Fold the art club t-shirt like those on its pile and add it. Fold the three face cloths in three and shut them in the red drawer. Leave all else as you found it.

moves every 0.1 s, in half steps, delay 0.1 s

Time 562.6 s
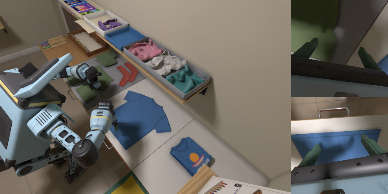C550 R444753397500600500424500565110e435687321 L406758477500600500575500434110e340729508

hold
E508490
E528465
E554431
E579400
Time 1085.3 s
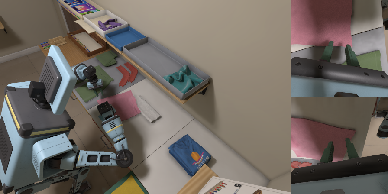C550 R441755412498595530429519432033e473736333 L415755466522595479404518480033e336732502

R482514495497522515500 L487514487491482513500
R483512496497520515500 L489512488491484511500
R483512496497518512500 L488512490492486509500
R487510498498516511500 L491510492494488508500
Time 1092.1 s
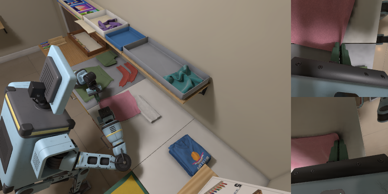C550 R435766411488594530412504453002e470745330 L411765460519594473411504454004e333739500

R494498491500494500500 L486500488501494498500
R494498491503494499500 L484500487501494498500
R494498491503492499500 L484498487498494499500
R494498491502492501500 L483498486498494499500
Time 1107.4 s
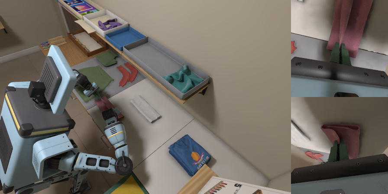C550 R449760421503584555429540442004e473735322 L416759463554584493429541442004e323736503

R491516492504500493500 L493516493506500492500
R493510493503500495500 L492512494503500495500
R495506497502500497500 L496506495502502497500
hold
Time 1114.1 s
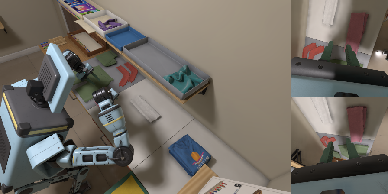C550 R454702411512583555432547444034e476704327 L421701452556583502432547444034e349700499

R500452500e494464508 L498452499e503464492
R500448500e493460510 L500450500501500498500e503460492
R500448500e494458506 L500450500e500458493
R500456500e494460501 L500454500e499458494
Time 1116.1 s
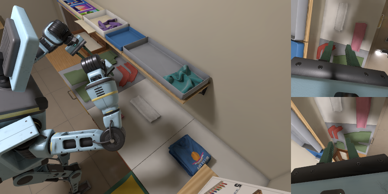C550 R454652411513582555433549444034e468657326 L421651451557582503433549444034e344653491

R500464500e482460491 L500466500e485462486
R502470501e481464490 L500472500499500502500e482466483
R503482502e480472487 L503482502e482472483
R503496502499500502500e486488493 L502496504499500502500e489488488
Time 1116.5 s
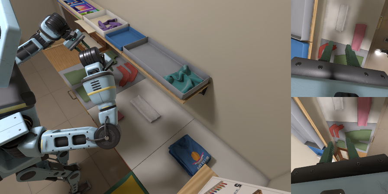C550 R454646411513582555433549444034e465651325 L421645451557582502432548444034e341647488

R503506502e494502501 L502506504e498504496
R502504501499500502500 L503504502499500502500
R500496500
hold
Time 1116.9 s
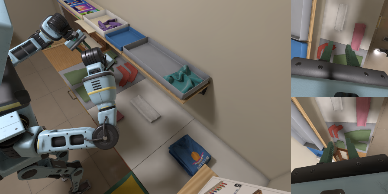C550 R455647411512583554432547443034e463651324 L422647452555583501431546444034e340647487

L497496498
B501499500
B505496498
B513490495
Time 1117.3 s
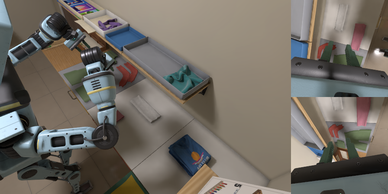C550 R455646411512583555432547443034e463650324 L421646452556583501432547444034e340646486

B522483492
B529477489
B535472486
B540468484
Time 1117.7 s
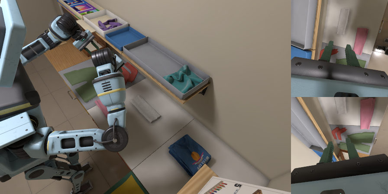C550 R469646408514583554431547445034e473650321 L437646450556583500430547446034e353646487

B543466483
B544465483
B544466483
B542467483
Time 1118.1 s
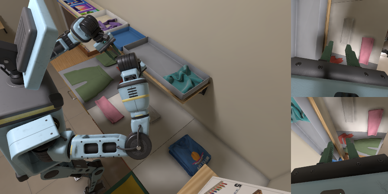C550 R496646401516583553428547449034e494650315 L465646444555583497427547449034e383646486

B537471485
B531475488
B525480490
B517486493
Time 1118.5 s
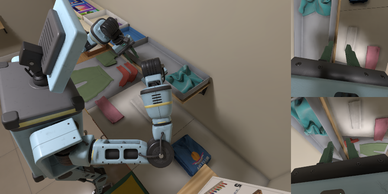C550 R517647395518583553426547452034e513650308 L489646439555583495425547453034e410646484

B509493496
hold
hold
hold
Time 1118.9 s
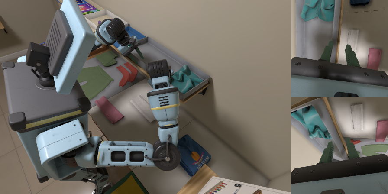C550 R522646393519583553425547453034e519650305 L494646438555583494425547453034e418646483

hold
hold
hold
hold
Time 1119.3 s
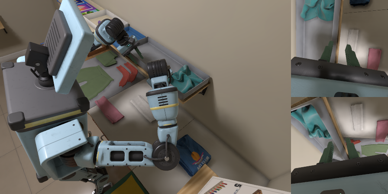C550 R522646393519583553425547453034e518650305 L494646438555583494425547453034e417646483

R500500500 L500500500
R513504502496500503500 L512502499498498504500
R527508504491498505500 L525506499497496507500
R543510507488498506500 L540508499495496511500
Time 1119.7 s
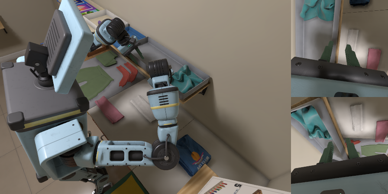C550 R523647393518584551425545452034e518650306 L495646438554584494425545452034e418646482

R551512509485498508500 L551512500493494514500
R553512510483498507500e499470524 L556512498493494514500
R553512510483498507500e498462523 L555510497493494514500
R553508510483498507500 L552510498493494514500
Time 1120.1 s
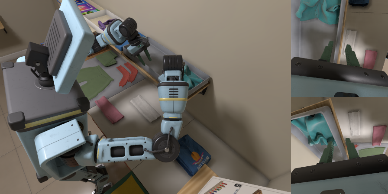C550 R534650395512590541424535446034e518647311 L506649437545589491422534447034e426644476

R552510512483496507500 L552510498493492514500
R552512512483498507500 L554510499493492514500
R553510510483498507500 L554508499494494513500
R553508510484498506500 L552508498494494513500
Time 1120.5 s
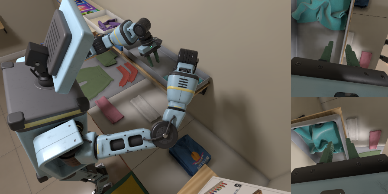C550 R545652398505596529423522440034e517641320 L518651437535593488422522442034e434640466

R551508509486498506500 L552508498494494513500
R543506507487498505500 L543506499495494511500
R535504506489498504500 L534506499497494507500
R520502505 L518504500498498504500
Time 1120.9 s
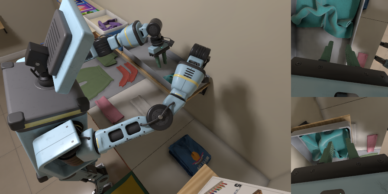C550 R556654399499598519423511437034e513634333 L528653437526595485423512437034e442633451

hold
hold
hold
R502510501497500501500 L504510497
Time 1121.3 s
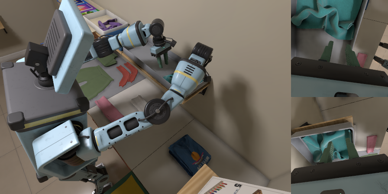C550 R557654400499598518424511436034e511631338 L529653437526595485423511437034e444631446

R501522503 L507522495501500503500
R500530504498502504500 L506532492500500504500
R500532504498502504500 L507534490500498504500
R499534506496500503500 L507536490500498504500
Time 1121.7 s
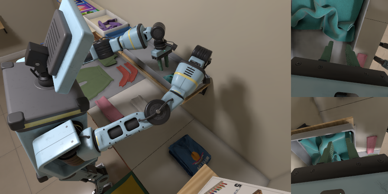C550 R557658400497599516423508437034e511633338 L530658435524596485423509437034e445632444

R497536507496500503500 L508536488499500506500
R497536507 L507538490
R497536505498500504500 L508538488498500504500
R497532505 L509532491498500504500
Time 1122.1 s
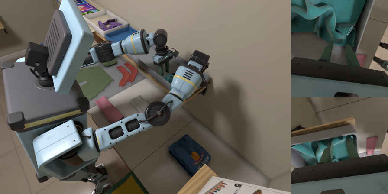C550 R557666402496599514423506437034e512637339 L532666433520597484423506437034e447635440

R497524505497500501500 L506524492
R499512502 L503514495501500503500
R499504502499500502500
hold
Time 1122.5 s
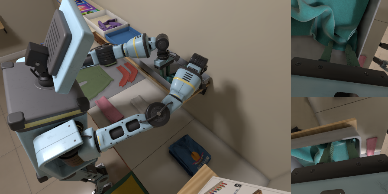C550 R556671403494599513423504437034e512640340 L533671432518597484423504437034e448637436

hold
R500502500
L500502500
R500504500
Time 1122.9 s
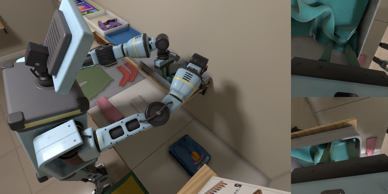C550 R556671403494599513423503437034e511640341 L533671432518597484423504437034e448636436

L500504500
R500504500
R500504500 L503504499
R500504500 L503504499
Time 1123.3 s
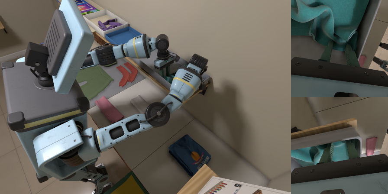C550 R556671403494599513423503437034e512640341 L533671432518597484423504437034e448637436

hold
hold
hold
L500502500
R500502500
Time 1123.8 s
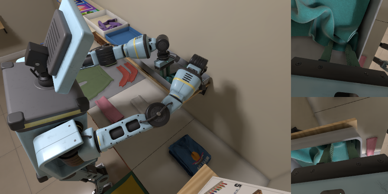C550 R556672403494599513423503437034e512641340 L533672431518597484423504437034e448637435

L500504500
R500504500
hold
hold
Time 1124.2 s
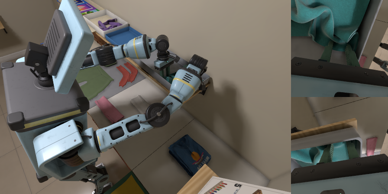C550 R556672403494599513423503437034e512641340 L533672431518597484423504437034e448637436

hold
R503502504501500498500 L504504502501500498500
R505502507504500495500 L507502503502500496500
R506500510505500494500 L510502507505500494500
R510500511506500492500 L514502509506500492500
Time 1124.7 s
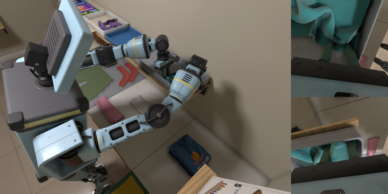C550 R557672404496599514423506437034e512642340 L534672432520597485423506437034e448638436

R512502512506500492500 L514502511507500490500
R512502512509500491500 L514502511509500491500
R514500513509500491500 L514502513509500491500
R514500513509500491500 L514502511509500491500
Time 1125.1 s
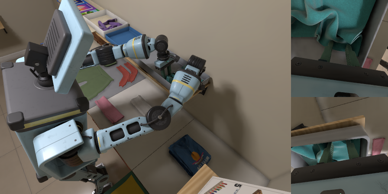C550 R559672406503598520423515437034e513643338 L536672434526596490423514437034e448639439

R511500514506498492500 L514502511507500490500
R510502511506498492500 L513502511506500492500
R507502508505500494500 L509502509504500495500
R505502504 L507504503
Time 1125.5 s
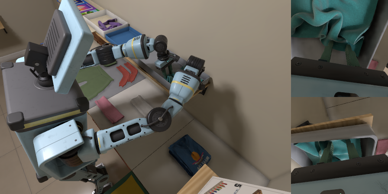C550 R561671408508597524425522438034e513644337 L538671436531595495425522438034e447640442

hold
hold
L502504501501500498500
hold
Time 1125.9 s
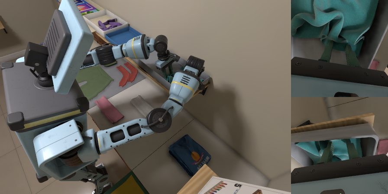C550 R561671409509596525425523438034e513644336 L539671436532595495425522438034e447640441

hold
hold
R504504502 L504504502
R507502503504500497500 L507504503504500497500
R508502506504500495500 L508504506504502495500
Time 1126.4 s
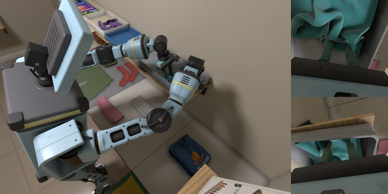C550 R561671409509596525425523438034e513644336 L539671436532595495425523438034e447640442

R508502506504500495500 L510502507504502495500
R506504505504500497500
L505504504
hold
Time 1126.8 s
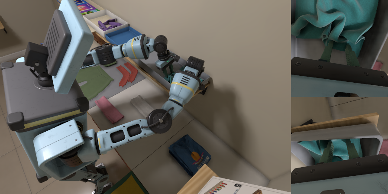C550 R562671410511595528426526439034e514645335 L540671437535594497425526439034e447640442

R502504501
L502504501
R502496501500500500497 L502496501500500500497
R501484498498500504500 L501484498499500502500
R499474497496500505500 L498478495496498505500
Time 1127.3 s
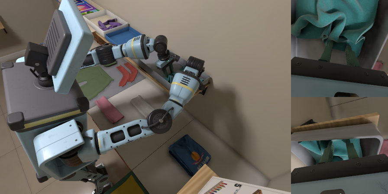C550 R562671410511595528425527439031e514644336 L540671437535594497425526439034e447640442

R495474496495500506500 L494478488495498506500
R491486491491500509500 L490488489494500508500
R488496488490500511500 L485496484490500511500
R485502486489500513504 L482500482489500513500
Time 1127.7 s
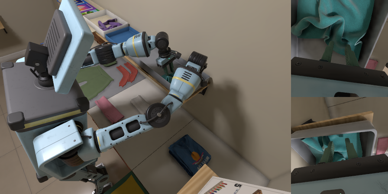C550 R562666408506597524424520438031e512639340 L539666435531595494424520438031e448635436

R480500481489500514500 L481500480489500513504
R478498481489500513497 L479498479489500513500
R478500481491500509500 L478500481492500512500
R485504486495500506500 L483502485495500506497
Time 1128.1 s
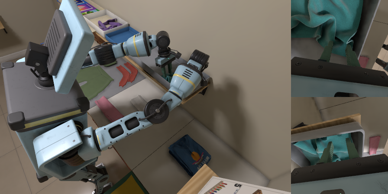C550 R558666405497599516423508437032e510637342 L535666431522597486423508437035e449632430

R495504493 L492502494498500504500
L496502503499500502500
L501500498
L500502500
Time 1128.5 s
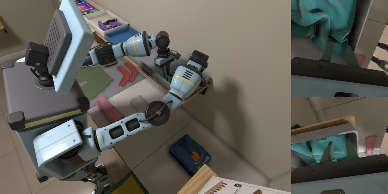C550 R556666403494599514423504436032e511638341 L533666429518597484423504437032e448633433

hold
hold
hold
hold
hold
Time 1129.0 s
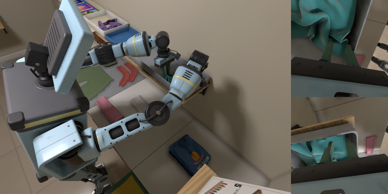C550 R556666403494599514423504437032e511638341 L533666429518597484423504437032e448633433

R498504499499500502500 L497504501
R498508499 L495508502
R498510499497500501500 L493512505499500502500
R499510497 L494510504
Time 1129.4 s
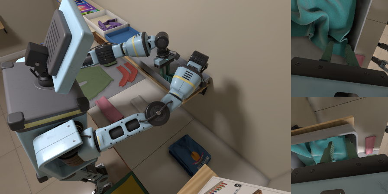C550 R555667403493599513423503436032e511639341 L532667430518597484423504437032e448635436

R499510497 L495510502
R499510497 L494512504499500502500
R498510499499500502500 L496510505
R499510497 L496508503
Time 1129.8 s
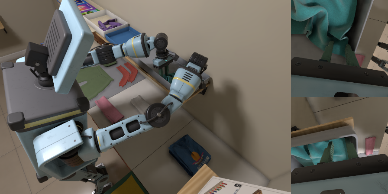C550 R555669402493599512423503437032e512640340 L531669430517597483423503437032e447638440

R499510497 L494510504
R497508496 L492512503499500502500
R496508498 L492510503
R498506499499500502500
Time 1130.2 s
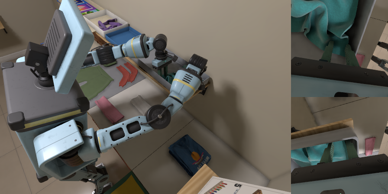C550 R555671402493599512423502436032e512642339 L529672431516597483423502437032e447641443

hold
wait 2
L500502500
R500502500 L501504498
R500504500 L501506498
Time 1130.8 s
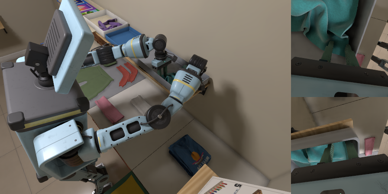C550 R554672401492599512423501437032e512642339 L529672431516597483423502437032e447642444

R500506500 L501506498
R500506500
R500506500 L503506499
R500506500
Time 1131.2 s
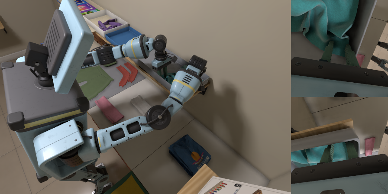C550 R554673402492599512423501436032e512643339 L529672431517597483423502437032e447642444

R500506500
hold
hold
R502506501500500500494 L502504501498502499494
L504504502
